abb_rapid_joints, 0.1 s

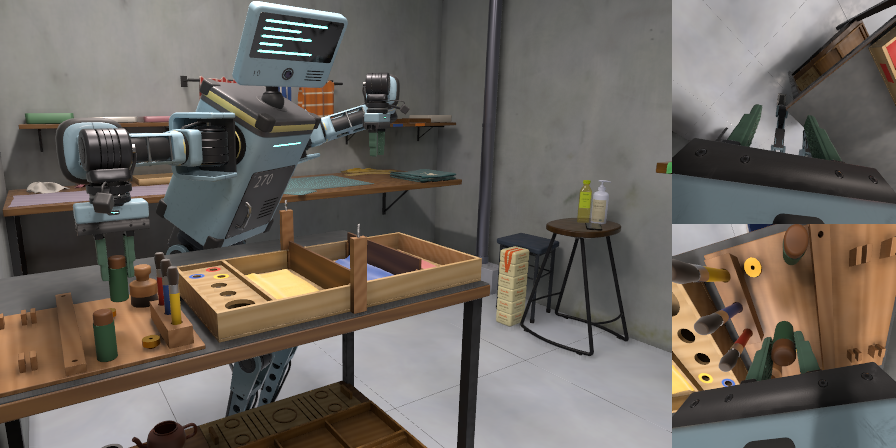R joints 118 108 -84 78 -91 94 6, 248 -758 114, 0 -1 -100, -59 -81 1, 29. L joints 137 42 -79 117 -67 103 -101, 402 165 257, 0 0 -100, -2 -100 0, 60. Torso joints 383. Base. Camera 927 -1371 377, -39 90 -21, 92 40 -1
T_ROB_R: MoveAbsJ [117.7,107.6,-84.4,77.9,-91.1,94.2,6.2], vmax, fine, tool0;
T_ROB_R: g_MoveTo 29.0;
T_ROB_L: MoveAbsJ [136.8,41.7,-79.4,117.1,-66.9,103.3,-101.5], vmax, fine, tool0;
T_ROB_L: g_MoveTo 60.1;
Set_torso [383.3];
Set_base [0.0,0.0,0.0];

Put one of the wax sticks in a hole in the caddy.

T_ROB_R: MoveAbsJ [121.3,112.6,-84.7,88.9,-91.6,98.1,12.0], vmax, fine, tool0;
T_ROB_R: g_MoveTo 25.5;
T_ROB_L: MoveAbsJ [135.8,41.8,-79.9,117.5,-67.6,102.7,-101.6], vmax, fine, tool0;
Set_torso [389.2];
Set_base [0.0,0.1,0.0];
